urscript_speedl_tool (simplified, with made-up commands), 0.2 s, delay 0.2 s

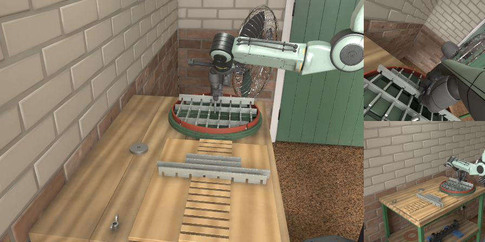R 123 455 1130, 1 99 12, 15 -12 98, 0, tips 20 48 147, 30 66 149, 8 66 148, -14 51 68. Base. Camera 514, 0 44 90, 100 1 0

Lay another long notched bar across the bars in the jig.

speedl(in_tool([0.000, -0.001, 0.018, 0.00, 0.00, 0.00]), a=5)
rq_move(255)
set_thumb([0.000, 0.000, 0.000])
set_index([0.000, 0.000, 0.000])
set_middle([0.000, 0.000, 0.000])
set_ring([0.000, 0.000, 0.000])
set_base([0.000, 0.000, 0.00])
